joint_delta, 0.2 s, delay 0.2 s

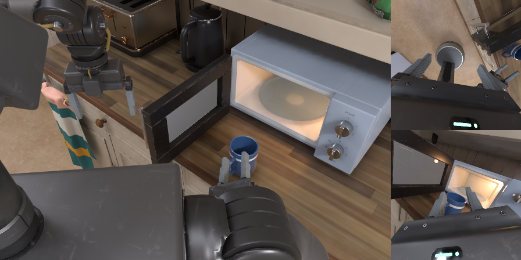R joints -6 37 -62 139 79 -4 136, 410 -302 130, 97 -18 16, -24 -80 55, 46. L joints 124 0 -101 96 -75 32 -173, 457 -6 279, 0 0 -100, 0 -100 0, 110. Torso joints 805. Camera -138 -191 777, 72 -2 -70, -6 -100 -3

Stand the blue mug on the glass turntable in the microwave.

R411175702527446372510500 L499499500499500499500500
